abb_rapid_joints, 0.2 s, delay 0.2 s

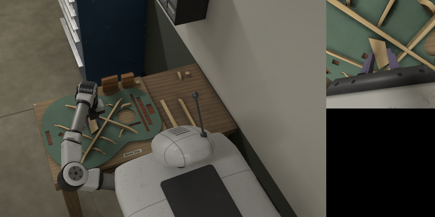R joints -80 110 76 107 66 97 -31, 654 166 22, 0 0 -100, -1 -100 0, 34. Torso joints 455. Base. Camera -342 364 1404, 54 -30 -78, -40 -91 7
MoveAbsJ [-79.8,110.3,75.6,107.0,66.2,97.0,-31.0], vmax, fine, tool0;
g_MoveTo 33.7;
Set_torso [455.1];
Set_base [0.0,0.0,0.0];

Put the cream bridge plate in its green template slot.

MoveAbsJ [-79.8,110.1,75.8,107.2,66.4,96.8,-31.0], vmax, fine, tool0;
g_MoveTo 1.2;
